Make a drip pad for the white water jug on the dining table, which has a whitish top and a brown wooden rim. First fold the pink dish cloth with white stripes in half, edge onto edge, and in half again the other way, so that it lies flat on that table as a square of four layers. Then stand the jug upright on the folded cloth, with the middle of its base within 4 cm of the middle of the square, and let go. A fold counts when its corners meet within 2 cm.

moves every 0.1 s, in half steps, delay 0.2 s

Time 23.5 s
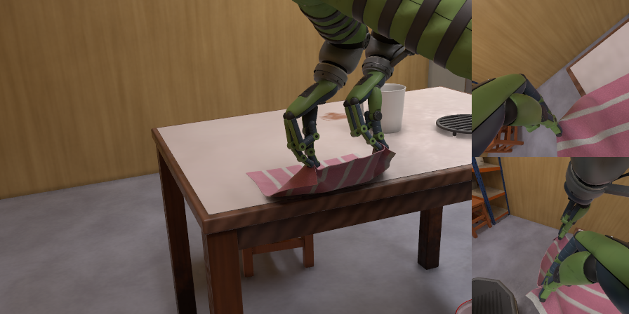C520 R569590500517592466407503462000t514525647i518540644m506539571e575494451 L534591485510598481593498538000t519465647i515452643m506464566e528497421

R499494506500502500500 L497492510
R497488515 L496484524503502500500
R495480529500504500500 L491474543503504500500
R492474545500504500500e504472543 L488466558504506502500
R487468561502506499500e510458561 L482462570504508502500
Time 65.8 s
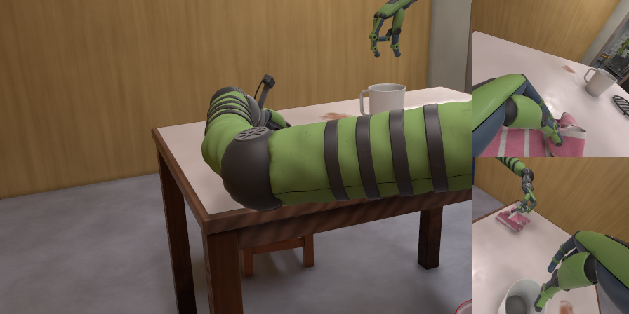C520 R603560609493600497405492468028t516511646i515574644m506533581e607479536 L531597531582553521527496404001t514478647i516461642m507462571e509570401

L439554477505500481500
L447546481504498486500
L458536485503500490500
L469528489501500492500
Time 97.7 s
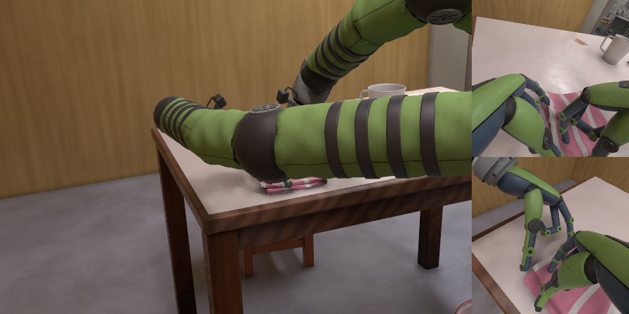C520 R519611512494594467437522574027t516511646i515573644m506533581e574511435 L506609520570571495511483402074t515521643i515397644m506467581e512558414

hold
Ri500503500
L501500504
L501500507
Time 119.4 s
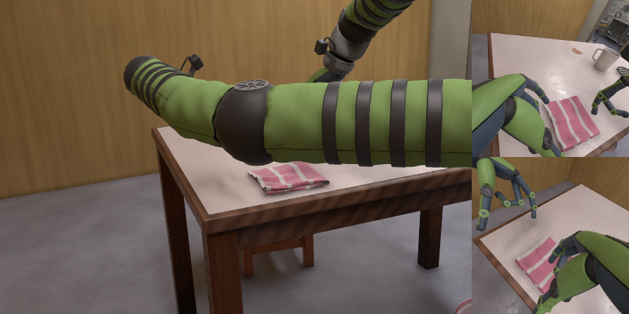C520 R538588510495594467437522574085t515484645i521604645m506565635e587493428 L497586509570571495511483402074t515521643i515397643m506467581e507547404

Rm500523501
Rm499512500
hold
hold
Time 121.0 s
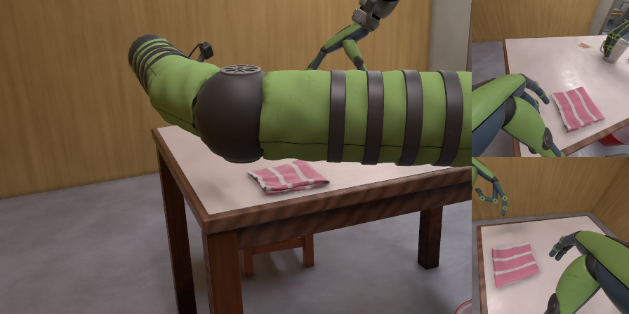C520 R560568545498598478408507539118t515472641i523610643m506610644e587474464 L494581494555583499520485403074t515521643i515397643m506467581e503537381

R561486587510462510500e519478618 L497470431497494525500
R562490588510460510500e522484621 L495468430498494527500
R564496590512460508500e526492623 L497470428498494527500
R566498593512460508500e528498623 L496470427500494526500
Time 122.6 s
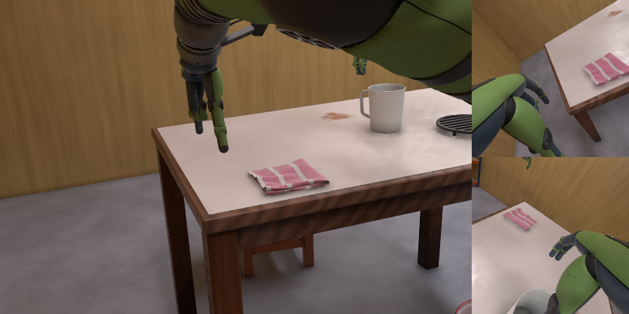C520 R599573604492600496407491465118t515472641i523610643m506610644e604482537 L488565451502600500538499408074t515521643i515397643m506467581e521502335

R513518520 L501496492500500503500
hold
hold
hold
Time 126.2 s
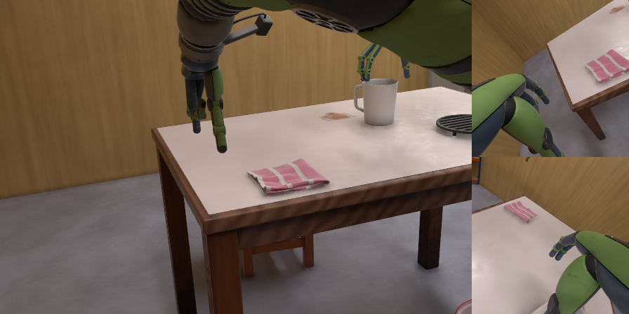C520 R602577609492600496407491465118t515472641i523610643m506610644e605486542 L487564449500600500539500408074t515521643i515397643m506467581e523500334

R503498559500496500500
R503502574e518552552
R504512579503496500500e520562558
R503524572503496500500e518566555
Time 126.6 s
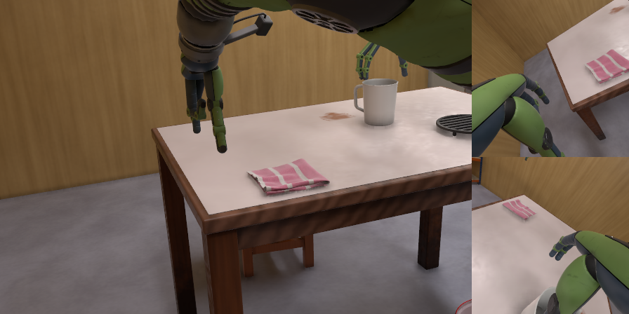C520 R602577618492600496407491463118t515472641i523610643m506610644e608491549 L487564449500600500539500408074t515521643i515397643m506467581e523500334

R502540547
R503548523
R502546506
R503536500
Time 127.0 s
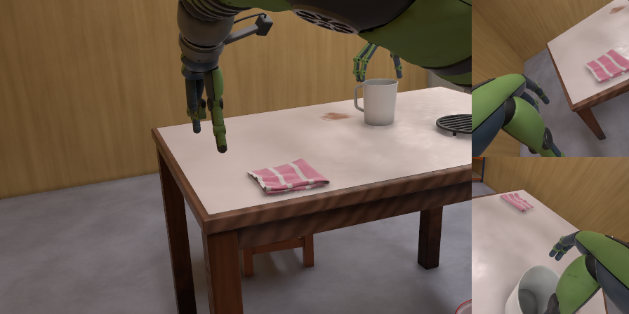C520 R602583628492600496408491461118t515472641i523610643m506610644e610501557 L487564449500600500539500408074t515521643i515397643m506467581e523500334

R502520499
hold
hold
hold
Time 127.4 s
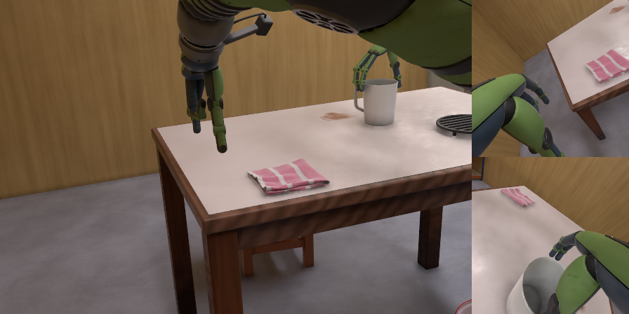C520 R603588628492600497408491461118t515472641i523610643m506610644e610504558 L487564449500600500539500408074t515521643i515397643m506467581e523500334

hold
hold
R500498497
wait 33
Rt500508502i500496500m500497500
Rt500513504i500490500m500491500
Rt500514503i500487500m500488500
Rt500507502i500487500m500488500
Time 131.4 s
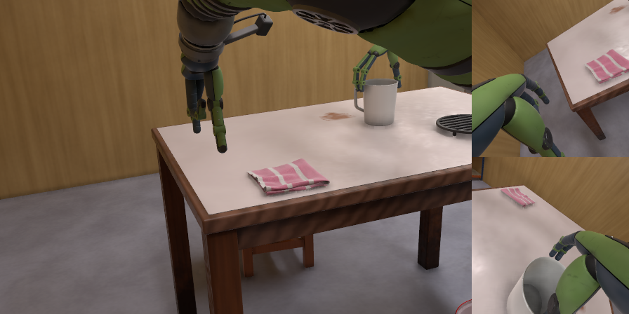C520 R602588628492600497408492461117t515476642i523607643m506609644e610504558 L487564449500600500539500408074t515521643i515397643m506467581e523500334

Rt500497499i500494500m500495500
Rt500497499i500499500m500501500
Rt500513503i500493501m500498500
Rt500526504i499484500m500492500
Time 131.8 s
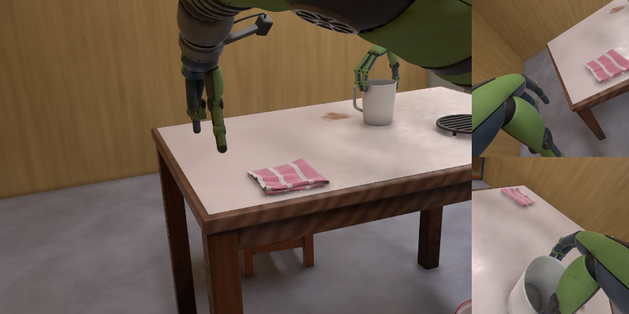C520 R602588628492600497408491461099t515482643i523595643m506598644e610504558 L487564449500600500539500408074t515521643i515397643m506467581e523500334

Rt501534503i499477499m500487499
Rt501531502i498476498
Rt502531501i498475498m500486499
hold
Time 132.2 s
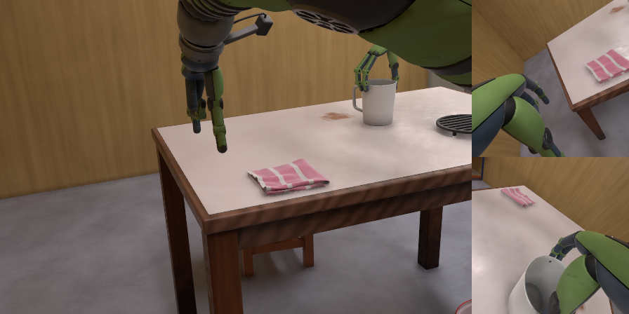C520 R603588628492600497408492461093t514488645i524594644m506597644e610504558 L487564449500600500539500408074t515521643i515397643m506467581e523500334

Rt502532501
Rt503533501
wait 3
R500496497
hold
hold
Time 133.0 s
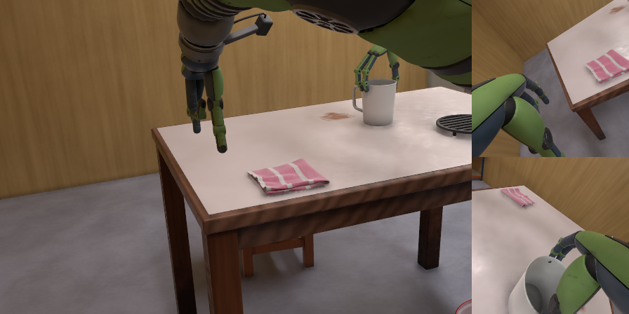C520 R602588628492600497408491461093t515487644i524593644m506596644e610504558 L487564449500600500539500408074t515521643i515397643m506467581e523500334

hold
hold
hold
Rt503532502
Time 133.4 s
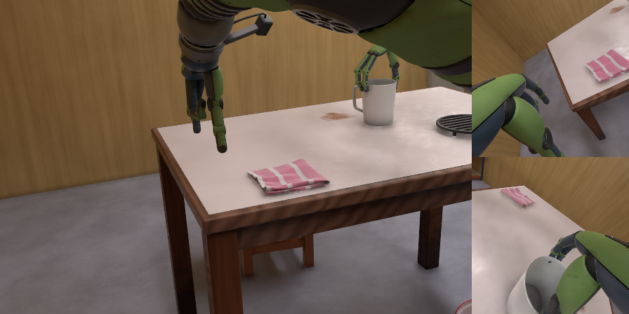C520 R602588628492600497408492461093t515486643i524593644m506596644e610503558 L487564449500600500539500408074t515521643i515397643m506467581e523500334

Rt504531502i498478498m500489499
Rt504529503i498480498m500490499
Rt503528503
Rt502527503i498482499m500491499
Rt502526503i498483499m500492499
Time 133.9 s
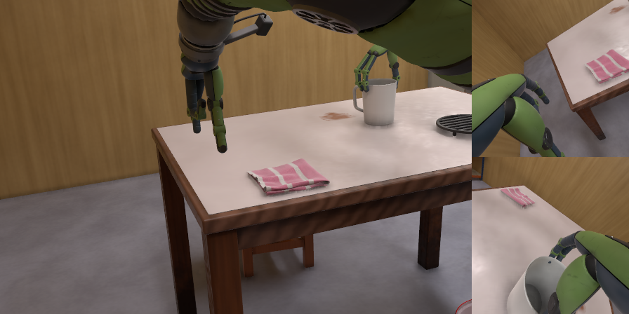C520 R602588628492600497408492461093t516486643i523592644m506595644e610503558 L487564449500600500539500408074t515521643i515397643m506467581e523500334

Rt501525503i498484499
R502498499t501525501m501492499
Rt501532504i498474498m501484499
Rt501535506i498468498m501480499
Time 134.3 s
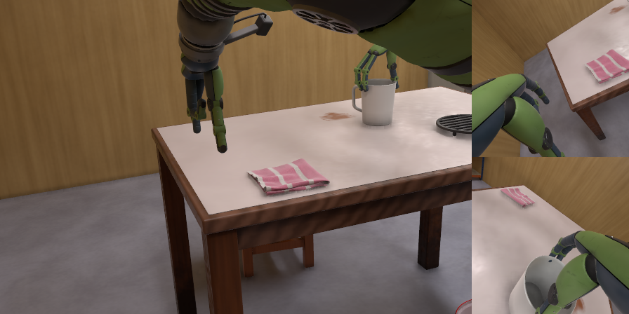C520 R603587628493600497408492461105t516481641i523600644m505603644e610503557 L487564449500600500539500408074t515521643i515397643m506467581e523500334

Rt501535504
Rt501531499i498472497m500484498
Rt501531501i498476498m500487499 L502498496
hold
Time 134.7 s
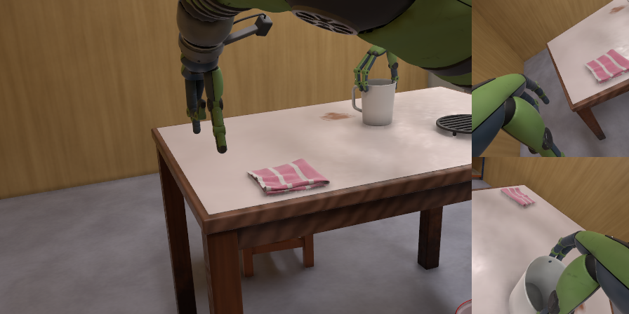C520 R602588628492600497408492461092t516487644i524593644m506596644e610503558 L487564449500600500539500408074t515521643i515397643m506467581e523500334

Rt502533501
R502482499
R500462497e499486493 L502498499
R497434492e499470483
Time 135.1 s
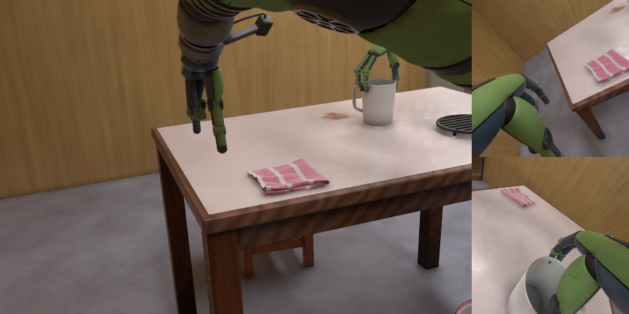C520 R602588628492600497408491461092t515487644i524592644m506596644e610503558 L487564449500600500539500408074t515521643i515397643m506467581e523500333

R489414483e496456472
R472416461t503531502i497478498e487442454
R456432438500502500500t503529502i497480498m501490499e472434436
R440458418t502527503i498482499m501491499e460436424
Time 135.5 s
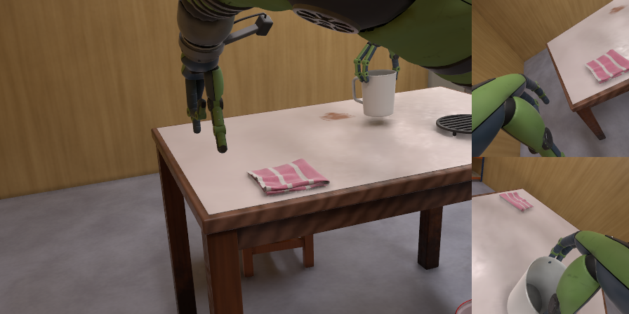C520 R601577627492600497408492461092t515486643i524592644m506595644e610496553 L487564449500600499539500408074t515521643i515397643m506467581e523500333

R432478408500504500500t502525503i498483499m501492499e455442418
R430492405t502525501i498484499e457450417
R430494405t502531504i498476498m501485499e461456416
R430496405498502501500t498483500i502513500m500503500e465460418
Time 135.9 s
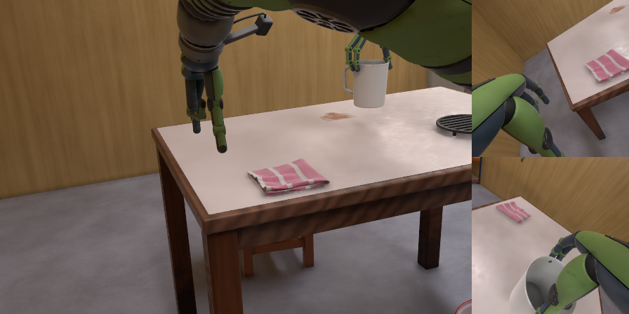C520 R591570613492600497407492463082t516494644i522587644m506594644e602485538 L487564449500600499539499408074t515521643i515397643m506467581e523500334

R430496405t498479494m500505501e467464416
R525498529500500500500t498481494e510514528
Ri500504500
Rt500501499
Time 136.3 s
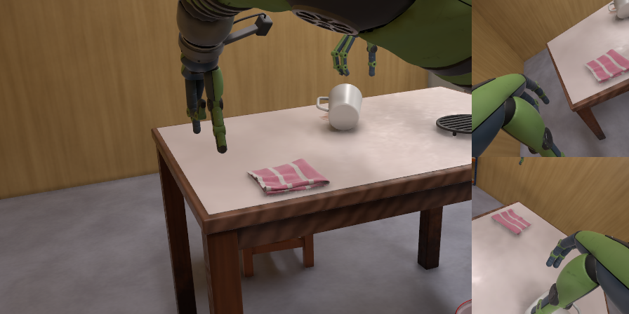C520 R578570596491600497407491464087t515490646i523591643m506592644e598479527 L487564449500600500539500408074t515521643i515397643m506467581e523500334

Rt500500499
hold
hold
hold
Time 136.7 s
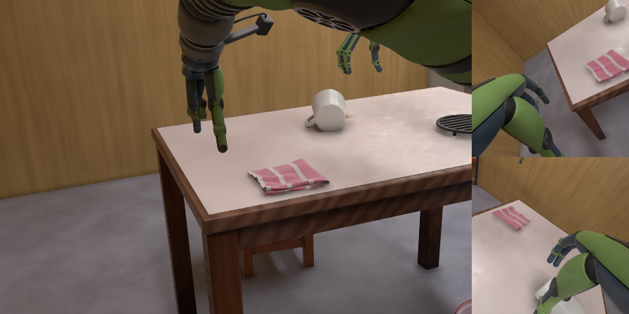C520 R585570606492600497407491464088t515489643i523592643m506592644e601482534 L487564449500600500539500408074t515521643i515397643m506467581e523500333

hold
R502500499
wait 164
R495502509493504501500t500498501i500502501m500502500
R487508523486508501500t500494502i500508500m500508500
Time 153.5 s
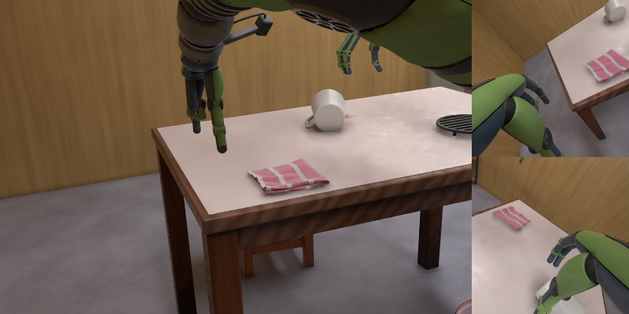C520 R585570606492600498407492464088t515489643i523592643m506592644e601482534 L487564449500600500539500408074t515521643i515397643m506467581e523500333

R477518539478514502500t500491501i500513500m500513500
R470524549474518503500t500485497i500515500m500515500
R467526554470522504500t500487496
R465526556467522503500e516582572
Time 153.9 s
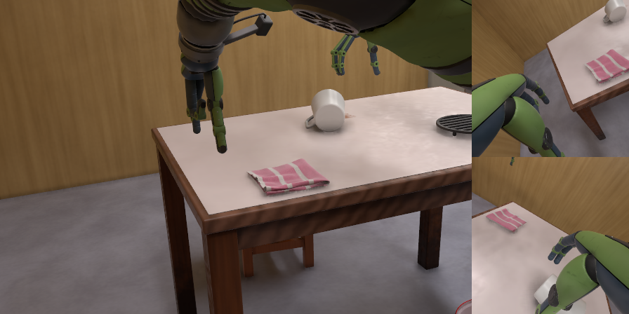C520 R582573611491599487405487472110t515481644i523606644m507605644e601490542 L487564449500600500539500408074t515521643i515397643m506467581e523500333

R468524553467522503500e519584569
R472524548468522505500e524580563
R475526543468522505500
R477528539470522504500
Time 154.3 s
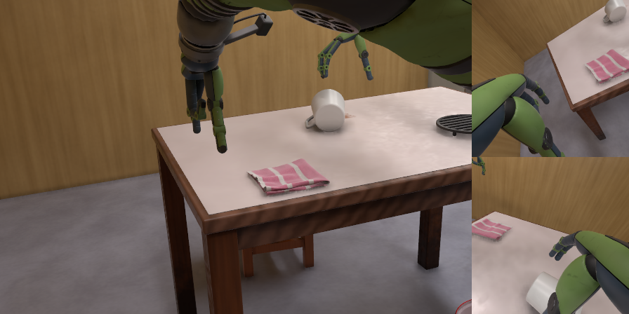C520 R575577620487594468402482488118t515472641i523610644m507610644e605504555 L487564449500600500539500408074t515521643i515397643m506467581e523500333

R474538538472520504500
R471546538478518505500
R476546531482514504500
R483538521488510502500
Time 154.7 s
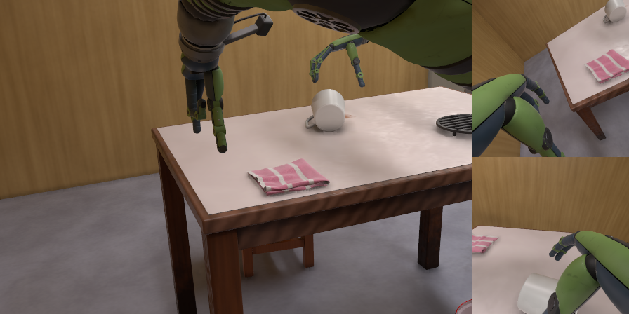C520 R570584626480586454402480503118t515472641i523610644m507610644e611518564 L487564449500600500539500408074t515521643i515397643m506467581e523500333

R492522509
R497508500498502501500
hold
R502496499
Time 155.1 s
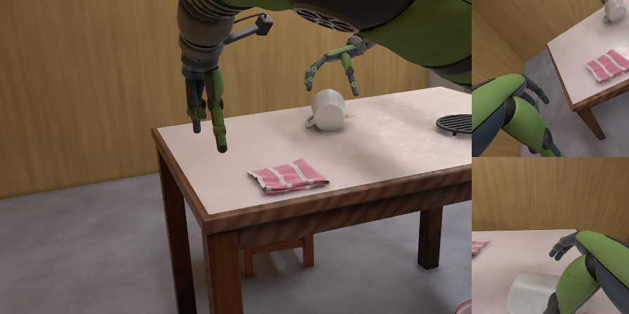C520 R567589629478584450402480509118t515472641i523610644m507610644e614526567 L487564449500600500539500408074t515521643i515397643m506467581e523500333

hold
R502498499
hold
hold
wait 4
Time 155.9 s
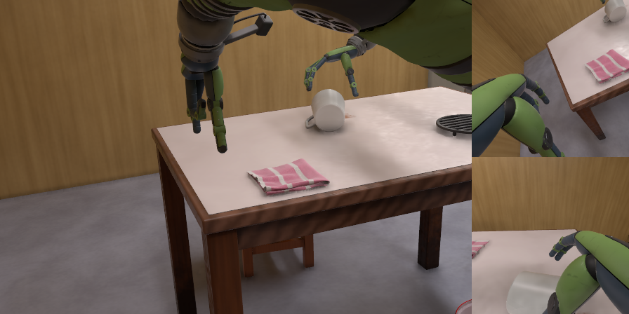C520 R567589629478584450403479509118t515472641i523610644m507610644e614526567 L487564449500600500539500408074t515521643i515397643m506467581e523500333

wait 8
R497514500
R496532501
R491554502
R488564504500502500500
R487562503
R491554502e501554507
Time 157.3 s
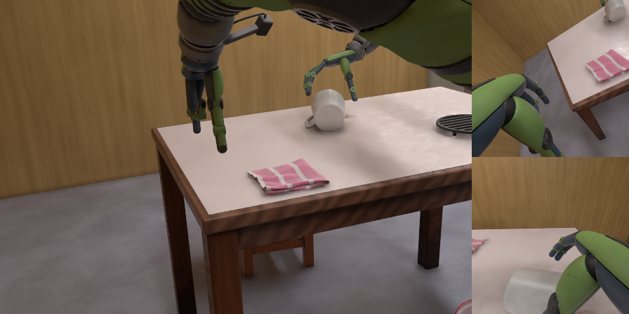C520 R566595630478584450403479509118t515472641i523610644m507610644e614532569 L487564449500600500539500408074t515521643i515397643m506467581e523500333

R493540501e502544506
R496530501
hold
hold
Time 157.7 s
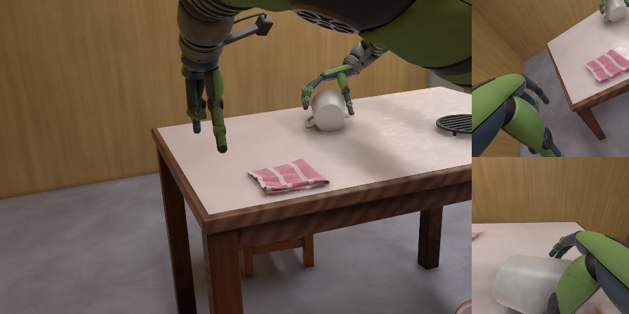C520 R564605630478584450403479509118t515472641i523610644m507610644e615540570 L487564449500600500539500408074t515521643i515397643m506467581e523501333

R500498497
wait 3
Rt500505502i500497500m500498500
Ri500492500m500492500
Ri500489500m500489500
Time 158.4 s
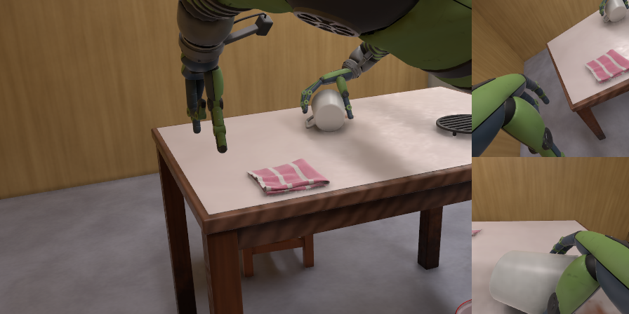C520 R564607630477584450403479509118t515472641i523610644m507610644e615540570 L487564449500600500539500408074t515521643i515397643m506467581e523501333

Rt500501501i500489500m500489500
Ri500489500m500488500
Ri500489500m500488500
Ri500501500m500501500
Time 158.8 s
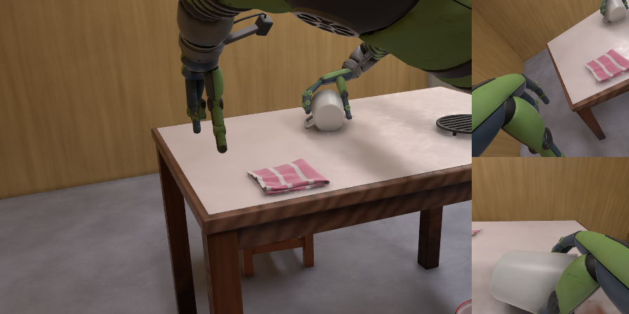C520 R564607630477584450403479509107t515476642i523598644m506598644e615540570 L487564449500600500539500408074t515521643i515397643m506467581e523501333

Rt500510503i500499500m500502499
Rt500519505i499494500m500500499
Rt500522506i499486500m499493499
Rt500516504i499485500m499492500
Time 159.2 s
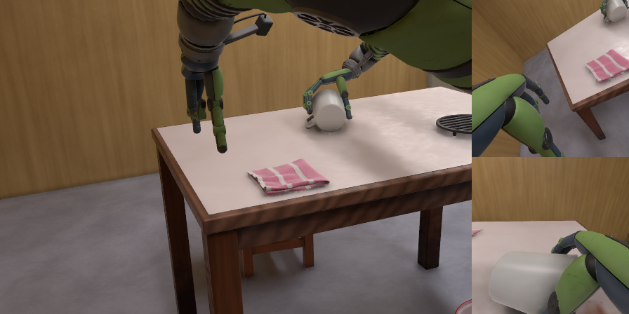C520 R564607630477584450403479509101t515480643i523595644m507596644e615540570 L487564449500600500539500408074t515521643i515397643m506467581e523501333

Rt500519502i499479499m500485499
hold
Ri499479498
hold
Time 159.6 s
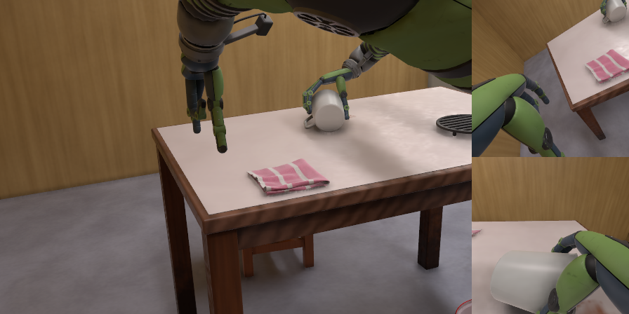C520 R564606630477584450403479509092t515486645i523594644m506594644e615540570 L487564449500600500539500408074t515521643i515397643m506467581e523501333

hold
Rt502521502i498483498m499490498
hold
hold
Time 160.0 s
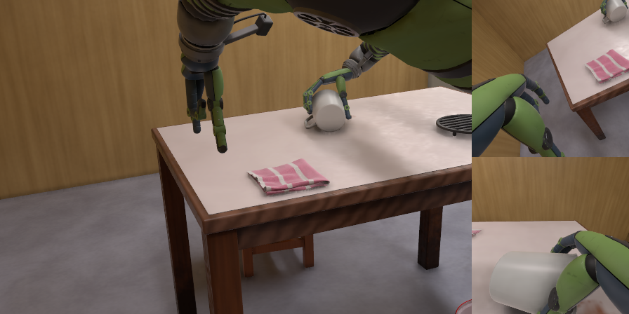C520 R564606631477584450403479510108t514475640i524598644m507598645e615540570 L487564449500600500539500408074t515521643i515397643m506467581e523501333

hold
Rt501517501i499479499m500487498
hold
Rt501520502i499482499m500490499
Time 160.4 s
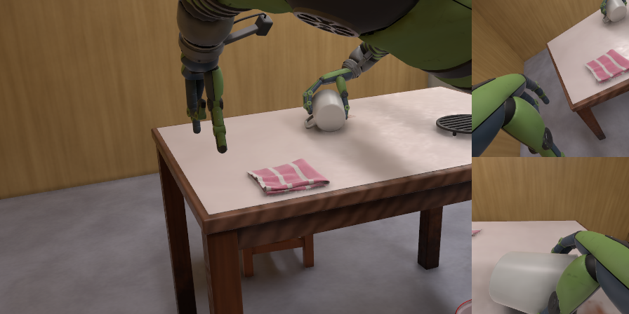C520 R564606630477584450403479509089t516488644i523592643m506592644e615540570 L487564449500600500539500408074t515521643i515397643m506467581e523501333

Ri498479499m501486498
hold
Rt501523505i498474499m500481498
hold
